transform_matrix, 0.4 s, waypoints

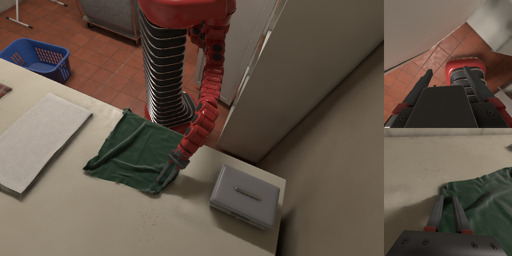R -377 -791 922, -70 -35 -62, -44 90 -1, 22. L 407 169 697, 0 0 -100, 0 -100 0, 80. Camera -451 -1032 1750, 29 45 -84, 92 -38 12
right matrix: -0.555 -0.445 -0.703 -0.377 -0.270 0.896 -0.353 -0.791 0.787 -0.006 -0.617 0.922; gripper: 0.022
left matrix: 1.000 0.000 -0.002 0.407 0.000 -1.000 0.002 0.169 -0.002 -0.002 -1.000 0.697; gripper: 0.080

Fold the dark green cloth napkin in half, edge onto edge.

right matrix: -0.555 -0.445 -0.703 -0.377 -0.271 0.896 -0.353 -0.792 0.787 -0.005 -0.617 0.914
left matrix: 1.000 0.000 -0.002 0.407 0.000 -1.000 0.001 0.169 -0.002 -0.001 -1.000 0.697
